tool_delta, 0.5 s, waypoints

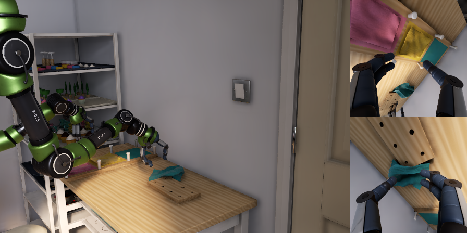R -90 496 1417, 29 94 19, -94 31 -12, 49, tips 0 -34 145, 12 32 146, -12 32 146. L -430 431 1602, 25 92 29, 44 -38 82, 60, tips 0 39 145, 12 -38 147, -12 -37 147. Base. Camera 1383, -1 21 98, 100 3 0

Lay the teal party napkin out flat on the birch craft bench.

R403512541507511560498t500501501i500499501m500499501 L500500500500500500501t500500500i500499500m500500500 B500500500
